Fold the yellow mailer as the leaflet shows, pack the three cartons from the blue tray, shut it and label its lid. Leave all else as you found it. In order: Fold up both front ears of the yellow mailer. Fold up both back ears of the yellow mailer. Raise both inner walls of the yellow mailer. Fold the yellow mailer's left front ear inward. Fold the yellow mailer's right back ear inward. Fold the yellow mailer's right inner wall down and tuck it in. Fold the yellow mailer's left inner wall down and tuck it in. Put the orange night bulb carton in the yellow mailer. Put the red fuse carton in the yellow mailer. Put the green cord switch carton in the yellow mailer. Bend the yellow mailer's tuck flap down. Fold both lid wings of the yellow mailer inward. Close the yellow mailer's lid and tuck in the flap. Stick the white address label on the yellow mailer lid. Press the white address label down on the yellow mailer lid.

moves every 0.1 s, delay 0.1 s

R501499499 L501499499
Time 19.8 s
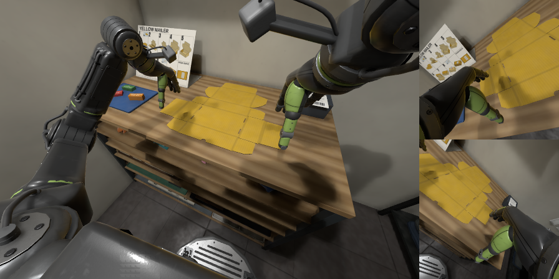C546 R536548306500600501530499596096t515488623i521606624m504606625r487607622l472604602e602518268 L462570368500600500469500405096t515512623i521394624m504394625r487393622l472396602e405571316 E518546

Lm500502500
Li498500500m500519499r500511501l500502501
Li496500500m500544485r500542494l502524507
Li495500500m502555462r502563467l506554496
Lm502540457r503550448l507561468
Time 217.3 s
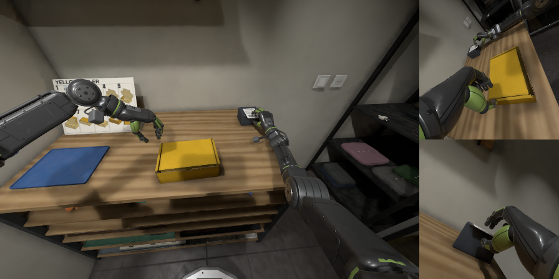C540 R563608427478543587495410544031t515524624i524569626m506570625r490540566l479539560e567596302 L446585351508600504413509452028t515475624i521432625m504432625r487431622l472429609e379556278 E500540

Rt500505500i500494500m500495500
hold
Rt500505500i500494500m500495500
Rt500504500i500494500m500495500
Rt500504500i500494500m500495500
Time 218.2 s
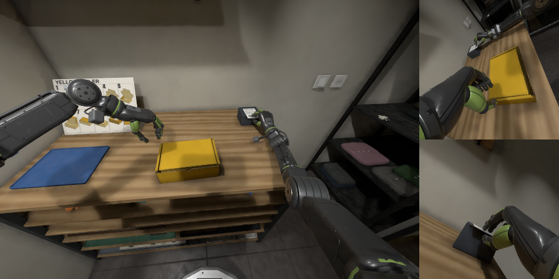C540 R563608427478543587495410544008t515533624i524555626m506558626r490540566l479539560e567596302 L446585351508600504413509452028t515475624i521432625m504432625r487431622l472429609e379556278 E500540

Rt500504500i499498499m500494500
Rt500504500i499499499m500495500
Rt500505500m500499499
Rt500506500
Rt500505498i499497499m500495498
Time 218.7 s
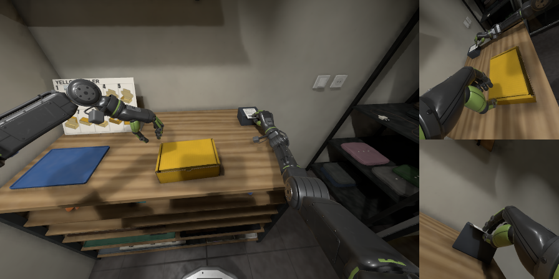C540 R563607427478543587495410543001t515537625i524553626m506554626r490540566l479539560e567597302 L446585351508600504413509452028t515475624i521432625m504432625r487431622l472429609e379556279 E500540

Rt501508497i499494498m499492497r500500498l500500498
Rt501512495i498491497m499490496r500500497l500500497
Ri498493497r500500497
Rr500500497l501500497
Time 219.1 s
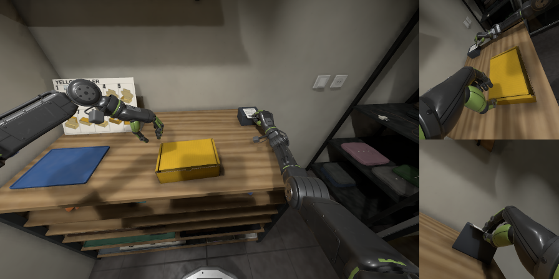C540 R563607427478543588495410543000t515538624i524551625m506553626r490540564l479539558e567596302 L446585351508600504413509452028t515475624i521432625m504432625r487431622l472429609e379556278 E500540

Rr500500497
R500499498500500500500i499494498r500500497l501501498
R500493498r500500497l500500498
R501485497l500500498
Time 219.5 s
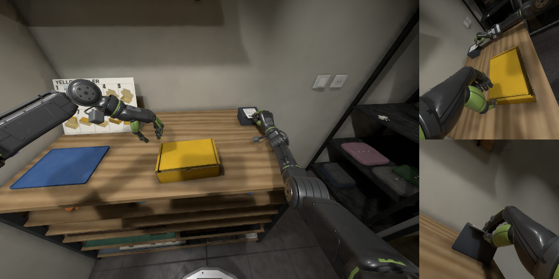C540 R563607427478543588495410543000t515539624i524551625m506552626r490540560l479540555e567596302 L446585351508600504413509452028t515475624i521432625m504432625r487431622l472429609e379556278 E500540

R501474494r500501497l500500498
R501466490
R498461485500500500500
R492464480499500500500m500495497r499501499l500501499
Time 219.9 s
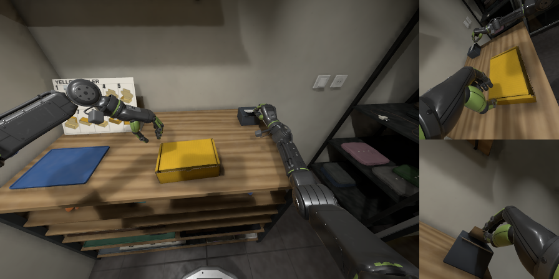C540 R563593424479543588495410543000t515540624i524551625m506551625r490541557l479540552e577601297 L446585350508600504413509452028t515475624i521432625m504432625r487431622l472429609e379556278 E500540

R480475473499499500500
R470485468499498501500
R465493467498499501500r500502499l500501499
R464496467498499500500
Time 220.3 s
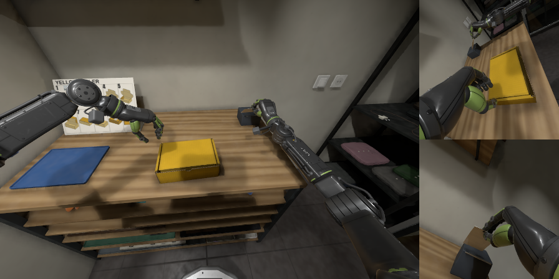C540 R551585411478545587495411545000t515540624i524551625m507551625r490542556l478541551e595596290 L446585351508600504413509452028t515475624i521432625m504432625r487431622l472429609e379556278 E500540

R464498467498499499500
R463498467498499500500e508496496
R464498468e503498499
R464498468499499500500e498502500
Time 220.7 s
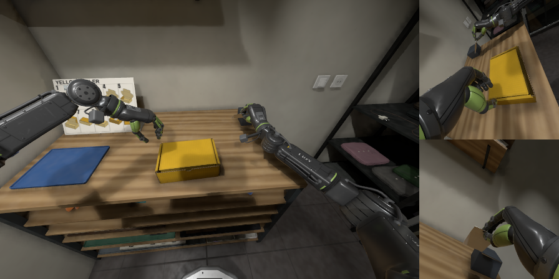C540 R535585397477547585495412547000t515540624i524551625m507551625r490543556l478542551e599594288 L446585351508600504413509452028t515475624i521432625m504432625r487431622l472429609e379556279 E500540

R464499468498498500500
R463499468
R464499469499499500500
R465499470498499499500e487506506
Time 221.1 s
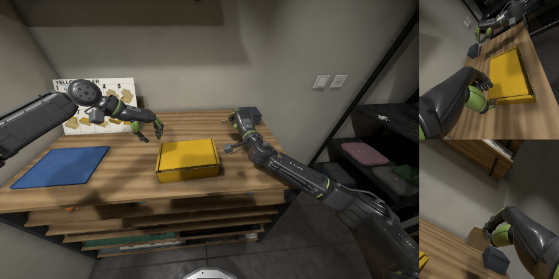C540 R521585384476549584494413549000t515540624i524551625m507551625r490543556l478542551e597597288 L446585351508600504413509452028t515475624i521432625m504432625r487431622l472429609e379556279 E500540

R466499470e485506507
R467499470499500500500e482509506
R469500472499500500500e481509506
R470500473499499500500 L501499499
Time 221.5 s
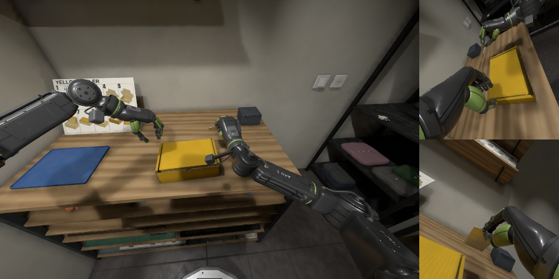C540 R506585371476551583493414551000t515540624i524551625m507551625r490543556l478542551e591600290 L446585351508600504413509452028t515475624i521432625m504432625r487431622l472429609e379556279 E500540

R471499474498499500500
R473499475
R475499477499499500500
R477500479499499500500e480504505
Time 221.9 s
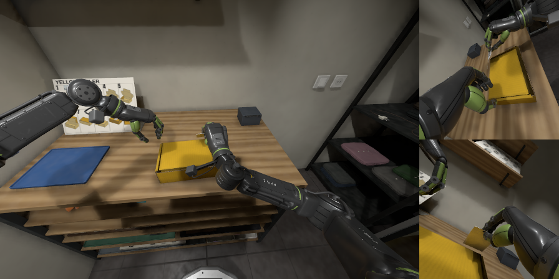C540 R492586359475553581492415553000t515540624i524551625m507551625r490543556l478542551e579606293 L446585351508600504413509452028t515475624i521432625m504432625r487431622l472429609e379556279 E500540

R479500481498499500500
R482499483
R484499484499500500500
R487499488499500500500
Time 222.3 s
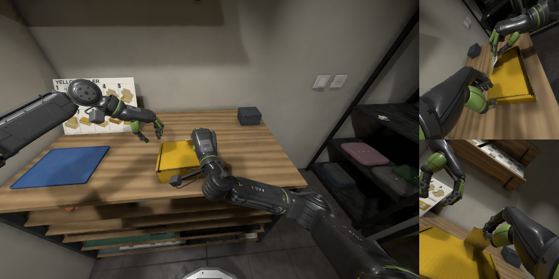C540 R484586352474554580492416554000t515540624i524551625m507551625r490543556l478542551e573607294 L446585351508600504413509452028t515475624i521432625m504432625r487431622l472429609e379556279 E500540

R494499494499499500500t502511496m499495498
hold
hold
hold
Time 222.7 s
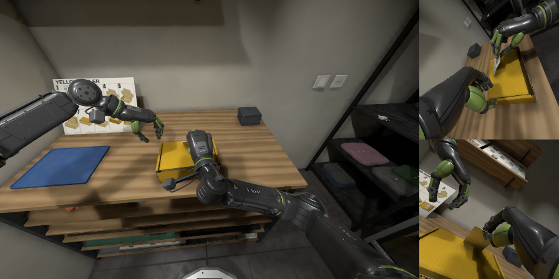C540 R481586350474555579491417555000t515540624i524551625m507551626r490543556l478542551e569608294 L446585351508600504413509452028t515475624i521432625m504432625r487431622l472429609e379556279 E500540

hold
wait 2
R500510503 L518503506498504501500e512497516
R500520505 L536507513497508502500e525497531
R502524499 L543508516497509502500e531500535
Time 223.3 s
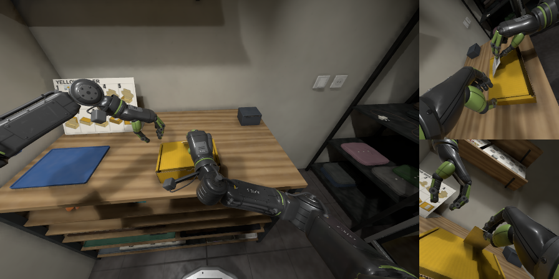C540 R481588351474555579491417555000t515540624i524551625m507551626r490543556l478542551e569609294 L449586352508600503412508454028t515475624i521432625m504432625r487431622l472429609e382556282 E500540

R503523491 L542509515497509502500e532501531
R503519486 L540510513498509502500
R502516485 L539514511498509502500
R502510488e503504493 L537519510498509502500
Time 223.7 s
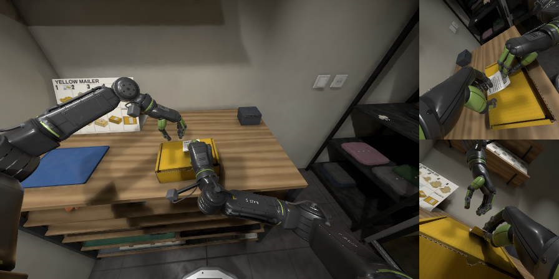C540 R482598348474555579491417555000t515540624i524551625m507551626r490543556l478542551e571613289 L467590358504600497406503467028t515475624i521432625m504432625r487431622l472429609e396556296 E500540

R502506491e503501496 L533523508497508502500
R501502495 L520514504498505501500
L507504500
hold
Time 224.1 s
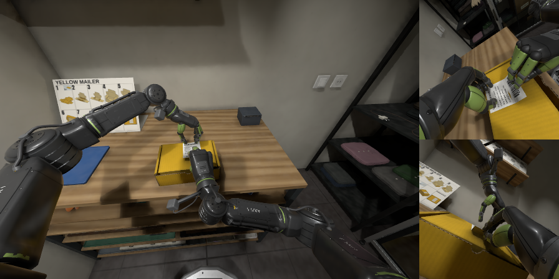C540 R482602345474555579491417555000t515540624i524551625m507551626r490543556l478542551e572615286 L480599362501600492402500478028t515475624i521432625m504432625r487431622l472429609e409559304 E500540

R500499499
hold
hold
L479499491
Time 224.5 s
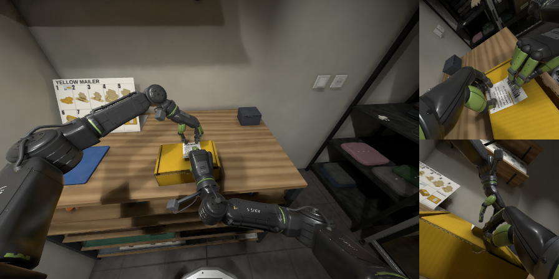C540 R482602345474555579491417555000t515540624i524551625m507551626r490543556l478542551e572615286 L480599362502600493402500478028t515475624i521432625m504432625r487431622l472429609e409559305 E500540

L459499484501501500500
L453503484
L459509488e474504482
L472514492499500500500
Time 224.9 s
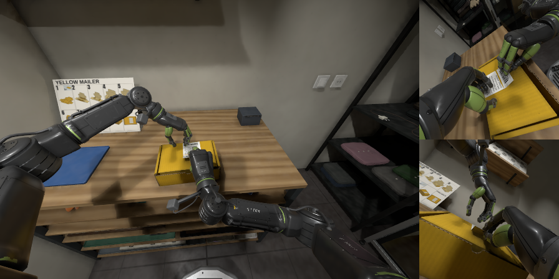C540 R482602345474555579491417555000t515540624i524551625m507551626r490543556l478542551e572615286 L466600358502600494402500479028t515475624i521432625m504432625r487431622l472429609e398561298 E500540

L486515496
L495514498
L499510499
L499510499m500498501
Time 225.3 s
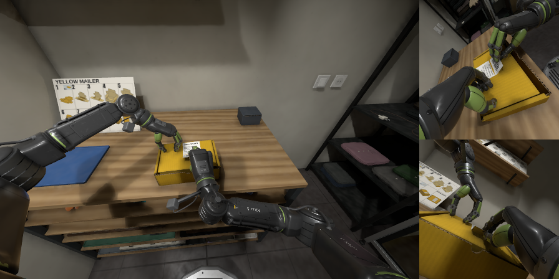C540 R482601345474555579491417555000t515540624i524551625m507551626r490543556l478542551e572615287 L458605356503600494402501479028t515475624i521432625m504432624r487431622l472429609e393563294 E500540

Lt500494499i500503499m500500501
R502496498 Lt501488498i500506499m500502501
R502492496 Lt501483496i499508498m500504500
R503492495 Lt501484496
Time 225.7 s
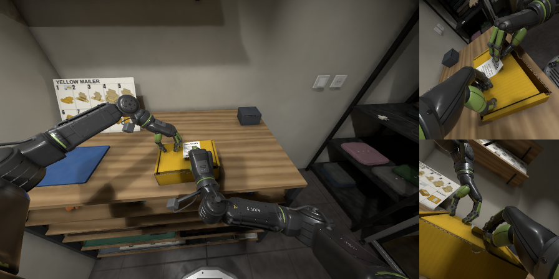C540 R482601345474555579491417555000t515540624i524551625m507551626r490543556l478542551e572615287 L458605356502600494402501479025t515473623i521435624m504432624r487431622l472429609e393563294 E500540

R503493492 Lt499510502i500494501m500498502
R503497489 Lr500498501
R503501489 Lm499494504r500497501
R503504492 Lt499509502i500495501m499494503
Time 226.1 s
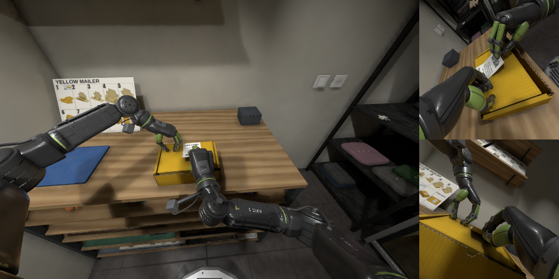C540 R482599342474555579491417555000t516540624i524551625m507551626r490543556l478542551e572615287 L458605356503600495402502479017t516467622i521435624m505435623r488432621l472429609e393563294 E500540

R502505494e503500496 Lt499509502m499494503
R502503495e502499498 Li500497501m499493504
Rt499511496i498493497 Lt499509502m499492504
Lt499510502
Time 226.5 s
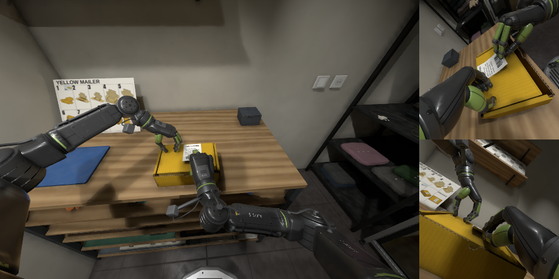C540 R483602341474555579491417555000t517540624i524551625m507552626r490543556l478542551e573616285 L458605356503600494402502479022t516470623i521432625m504435624r488431622l472429609e393563294 E500540

Lt499510502m499491504r499500500
Lt499511502i501498501m499490504r500501500
Lt499511502m499490505
R501497498 Lt499511502m499489505
R499489503 Lt499511502
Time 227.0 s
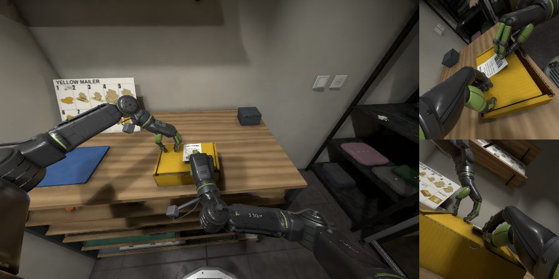C540 R483602341474555579491417555000t516540624i524551625m507552626r490543556l478542551e573616285 L458605356503600494402502479025t515473624i521431626m504434624r488431622l472429609e393563294 E500540

R497481508 Lm499488504
R497478511 Lm499487504
R497481513 Lt499510501i499501499
R498482513e496488512 Lm499486504
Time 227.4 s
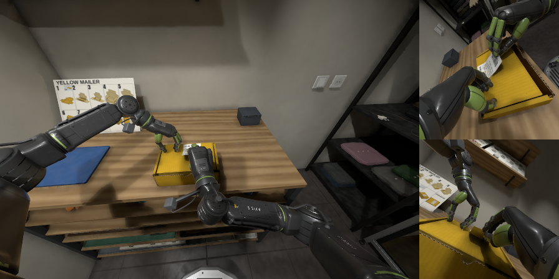C540 R482596344474555579491417555000t515540624i524551625m507551626r490543556l478542551e570614289 L458605356502600494402501479027t515474625i522430626m504434625r488431622l472429609e392563294 E500540

R498482510500500500500e496488512
R499482507500501500500 Lm500485504
R499481504501503500500
R500483502500504500500 Lm500486504
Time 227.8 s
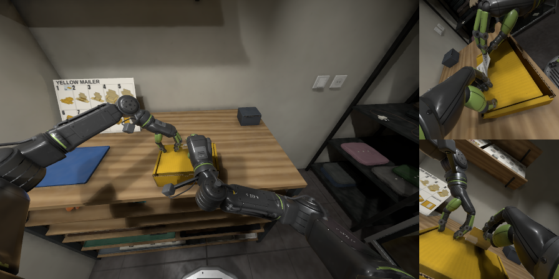C540 R481588348475556579491417556000t515540624i524551625m506550626r490543556l478542551e568609293 L458605356502600494402501479029t515476625i521431625m504433625r488431622l472429609e392563294 E500540

R500484499500503500500 Lm500486504
R501486494500503500500 Lt499507501
R502489493500504500500
R501493495 Lm499486504
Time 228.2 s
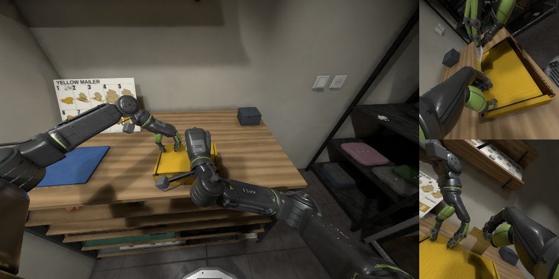C540 R481582348479556580494417556000t515540624i524551625m507551626r490543556l478542551e563608296 L458605356503600495402501479030t515476625i521431625m504432625r488431622l472429609e393563294 E500540

Lt499506500
hold
Lm500486504
Lt500504500
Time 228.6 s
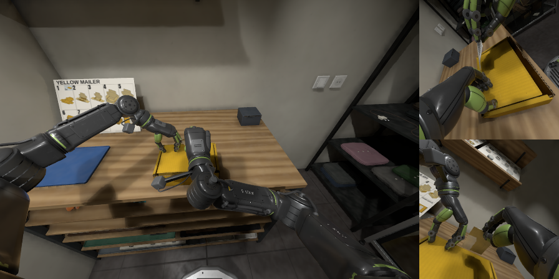C540 R481580346481556581495417556000t515540624i524551625m507551626r490543556l478542551e562608296 L458605356503600495402501479031t515477625i521431625m504432625r488431622l472429609e392563294 E500540

Lt500503501
R500500501 Lt500502501
R500500502
R501500501 Lt500501500
hold
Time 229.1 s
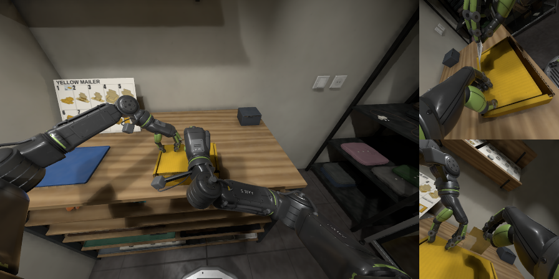C540 R481580347480556581495417556000t515540624i524551625m507551626r490543556l478542551e561608296 L458605356503600495402501479031t515477625i521431625m504431625r488431622l472429609e393563294 E500540

Lt500501500m499486505
hold
R501505501 Lt500500501m499487505
R500514500e505503497 Lt500499500
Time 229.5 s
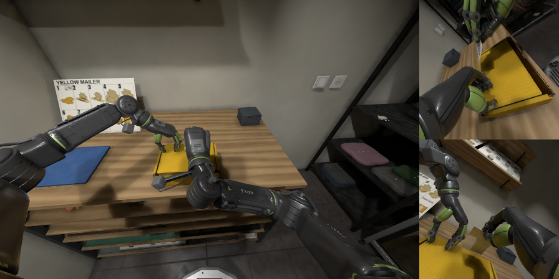C540 R481580347480555581495417556000t515540624i524551625m507551626r490543556l478542551e562608296 L458605356503600495402502479031t515477625i521431625m504431625r488431622l472429609e393563294 E500540

R500519496
R502519491500499500500 Lt500498500
R502519487
R502518487 Lt501497500
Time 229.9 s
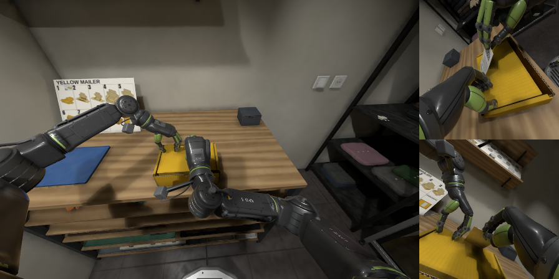C540 R481588344480555581495417556000t515540624i524551625m507551626r490543556l478542551e564611293 L458605356503600495402502479031t515477625i521431625m504431625r488431622l472429609e392563294 E500540

R502517488
R501517491
R501516493e503506494 Lt501497499
R501515494e503504495 Lt501496499
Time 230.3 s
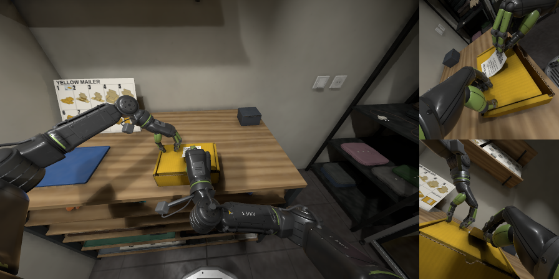C540 R481596339480555581495417556000t515540624i524551625m507551626r490543556l478542551e566615288 L458605357503600495402502479031t515477625i521431625m504431625r488431622l472429609e392563294 E500540

R501513496e502504494
R501511498e502504495 Lt500499500m500487505
R501508499e501502497 L501504499498502502500t500501500
L501492500498507502500
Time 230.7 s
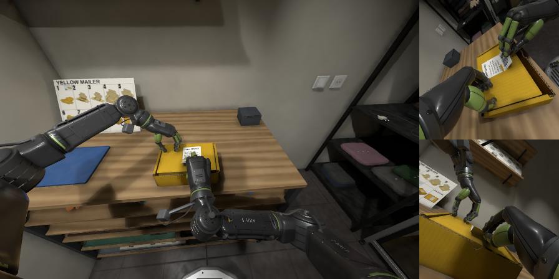C540 R481601337480555581495417555000t515540624i524550625m507551626r490543556l478542551e567617286 L458605357503600495402502479027t515473624i521431625m504431626r488431622l472429609e392563294 E500540

L514485500498508501500
L533483498t500501500m500501499
L545488497m500510496
L546495499m500511496
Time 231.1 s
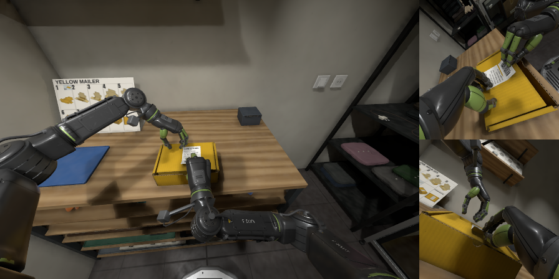C540 R481602337480556581495417556000t515539624i524550625m507551626r490543556l478542551e567617285 L469599355501600493401500486032t515474624i521431625m504424628r488431622l472429609e400561299 E500540

L537501501m500507497e521498513
L524503501e514498508
L513501500
L505500499m500501500
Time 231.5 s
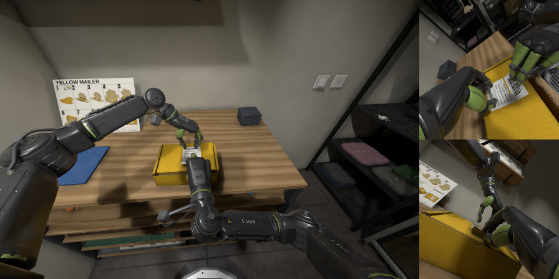C540 R481602337480556581495417556000t515539624i524550625m507551626r490543556l478542551e567617285 L481600356501600493401500486029t515475624i521431625m504431625r488431622l472429609e406560303 E500540

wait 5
R500499498
hold
hold
hold
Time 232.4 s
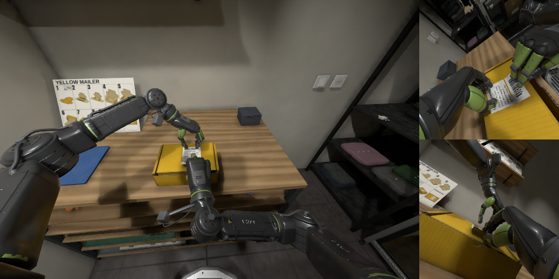C540 R481602337480556581495417556000t515539624i524550625m507551626r490543556l478542551e567618285 L481601356501600493401500486028t515475624i521431625m504432625r488431622l472429609e406561303 E500540

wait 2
L500505499
L500512499
L500515499
L500514499
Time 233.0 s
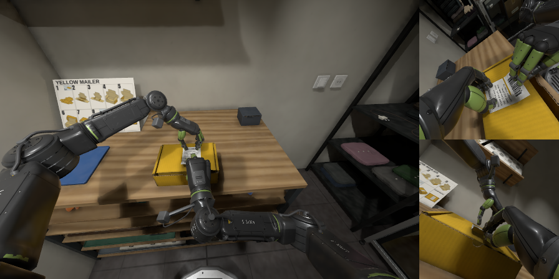C540 R481602337480556581495417556000t515539624i524550625m507551626r490543556l478542551e567618285 L481603356502600493401501486028t515475624i521431625m504432625r488431622l472429609e406562303 E500540

L499512498
L498515498
L498516499t500497500i500501500
Lt501492498i500504499m500501500
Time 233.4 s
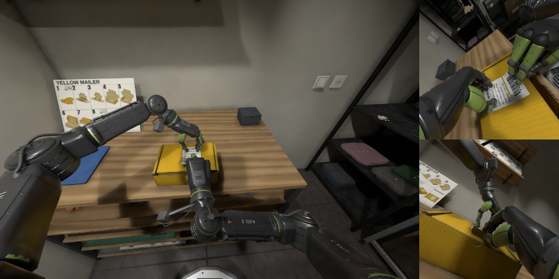C540 R481603337480555581495417556000t515539624i524550625m507551626r490543556l478542551e567618286 L481605357502600494401502486028t515475624i521431625m504433624r488431622l472429609e406564303 E500540

Lt501486497i500507498m500503500
Lt501483496i500507498m500504500
Lt501483496i500505499
Lt501492498
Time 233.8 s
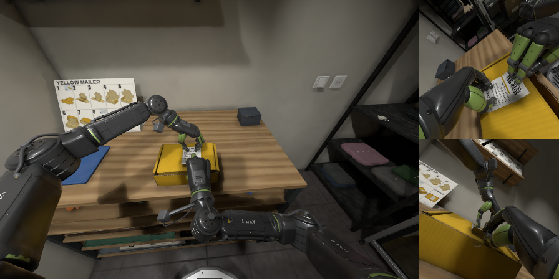C540 R481602337480555581495417556000t515539624i524550625m507551626r490543556l478542551e567618286 L481606357503600495401502486011t516462621i521439623m504435622r488433621l472429609e406564304 E500540

Rt500508497i499496498m499497498 Lt499515504i500491503m500495504
R501497499t500503499i500499499m500499499 Li500489503m500494504r500496501
R501496499t500499500i500501500m500501500 Li501487503m500493504r499496501
R501495499t500497500i500503500m500503500 Lt498514503i501488502m500493504r499497501
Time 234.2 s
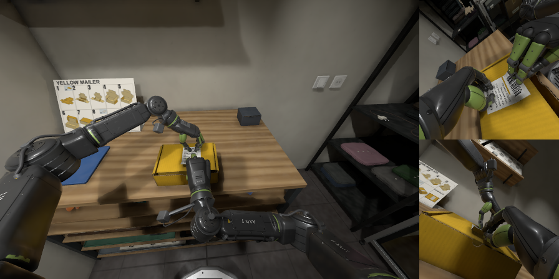C540 R481602337480556581495417556000t515539624i524551625m506551625r490543556l478542551e567617286 L481606357504600495401503486014t516465622i520437624m504435623r488431622l472429609e406564303 E500540

R501494498t500495500i500505500m500505500 Lt498515503i501488502m500493504r500499500
R501495493t500486500i500515501m500516500r500498504l500499504 Lt498516503i501489502m499492505r501500500
R501495486t500486499m500514500r500499503l500499503 Lt498517503r500501500
R502493480500500501500t500489498r500498507l501498506 Lt498518503i500493502m499491505
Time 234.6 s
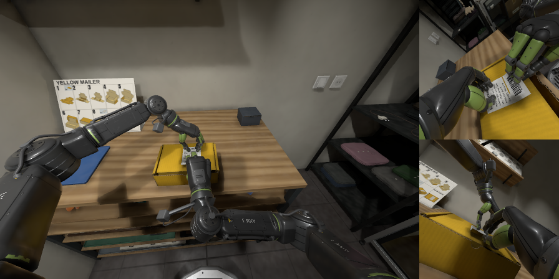C540 R482601337480556581495417556013t515530625i524557625m506558625r490542557l478541552e567618285 L481606357504600494401503486020t516468623i521431625m504435624r488430622l472429609e406564303 E500540

R504491477t499492498r500500504l501499503 Lt496517503m499490505
R509485482t499498500i500501500r500500504l500500503e502499501 Lt494516502i500500501m499490504
R515480494t500504501r500500502l500500502e507494506 Li500502500
R524476508496500498500t500506501r500500502l501499502e515488510 Lt495514501i500503499m500489504
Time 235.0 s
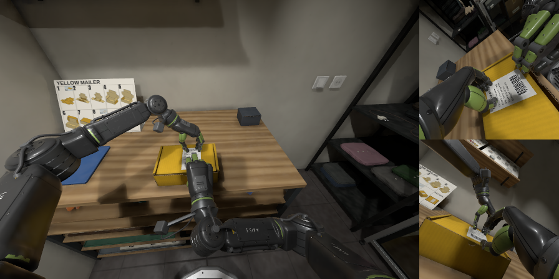C539 R483597329480555581496417556033t515519623i524567626m506568625r490541563l478540557e566619285 L481605357503600495401502486029t517474624i521425627m503434625r487431622l472429609e406564304 E500540

R532474519492500497500t500505501l501500501e523482513 Lt494514501i500504499
R537476525491499497500t500503500r500499501l501500501e530477513 Li500504499
R540480529491499496500r500499501l500500501e536475509 Li500503499m500488504
R541485532492500496500e538474504 Lt494513501
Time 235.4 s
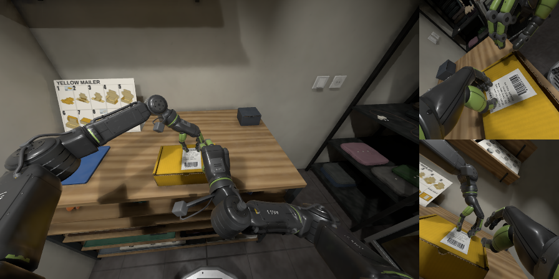C539 R497587335481563575492423563027t515526625i524567626m506568625r490541565l479539559e576611290 L481605357503600495401502486029t516475624i521429626m504434625r487431622l472429609e406564304 E500540

R540489534492500497500 Lt494513501m501487504
R538492534491499497500 Li500501500
R536493533491499497500 Lm501486504
R533495530491500496500 Lt493512501
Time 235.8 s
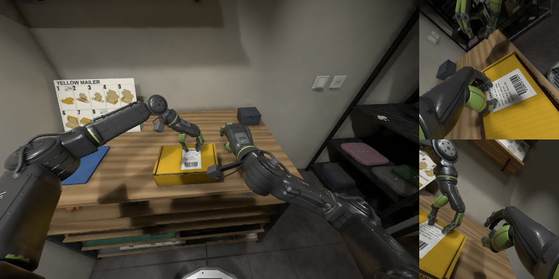C540 R514582349484573566487432572026t515526624i524567626m506568625r490540566l479539560e593600290 L481605357502600495401502486029t516476625i521431625m504434625r487431622l472429609e406564304 E500540

R530496528491500496500 Lm500486504
R525496524491500497500 Lm500485504
R519497519492499497500 Lt493511501
R510498511
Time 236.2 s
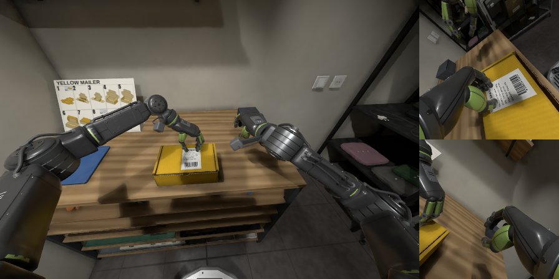C539 R528580360488582555484443581026t515526624i524567626m506568625r490540566l479539560e601591290 L481605357502600495401501486029t515476625i521432625m504433625r487431622l472429609e405564304 E500540

Lt494510500
R499500502
Lt495509500
R499501501 L497514499
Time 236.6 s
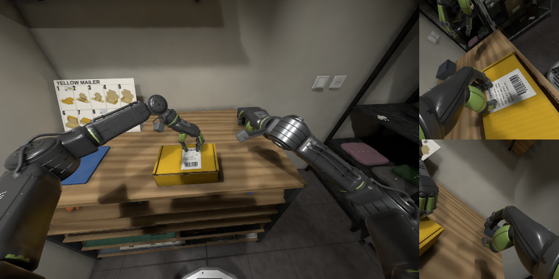C540 R531579363489585552482447583026t515526624i524567626m506568625r490540566l479539560e602589290 L481605357502600495401502486031t514477624i521432625m504431625r487431622l472429609e406564304 E500540

L497501499t495508501
L497489496t496507501
L501489481t502496500m499490503e490491495
L503497467t505491499m500505499
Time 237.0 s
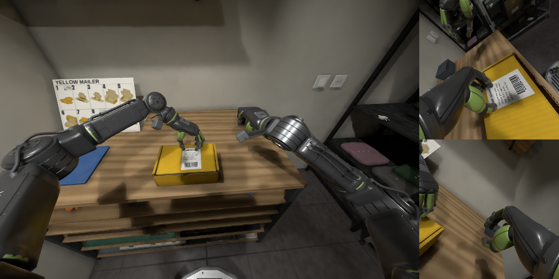C540 R531580362489585552482447583026t515526624i524567626m506568625r490540566l479539560e603589288 L480602355502600493401501486044t510485625i521432625m504419629r487431622l472429609e405563302 E500540

R500497496500500500500 L501507475500499500500m500511497
L500514491t503495499m500511496
L500516500m500506498
L499517501m500504499
